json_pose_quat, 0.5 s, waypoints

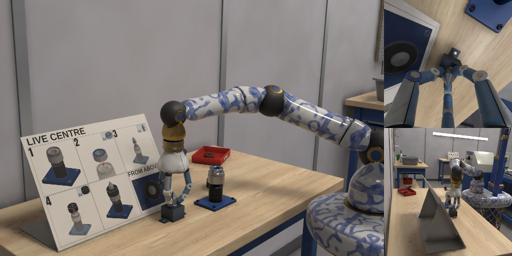R 474 420 916, 0 0 -100, -100 7 0, 18, tips 0 -17 145, 15 8 146, -15 8 146. Base. Camera -417 1337 1445, 65 -72 -24, -74 -67 2
{"arm": {"position": [0.474, 0.420, 0.916], "rotation": [0.001, -0.681, 0.732, 0.001], "gripper": 0.018, "thumb": [0.000, -0.017, 0.145], "index": [0.015, 0.008, 0.146], "middle": [-0.015, 0.008, 0.146]}, "base": [0.000, 0.000, 0.000]}

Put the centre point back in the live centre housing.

{"arm": {"position": [0.471, 0.399, 0.972], "rotation": [0.000, -0.695, 0.719, 0.001], "gripper": 0.003, "thumb": [0.000, -0.004, 0.139], "index": [-0.003, -0.002, 0.135], "middle": [0.003, -0.002, 0.135]}}
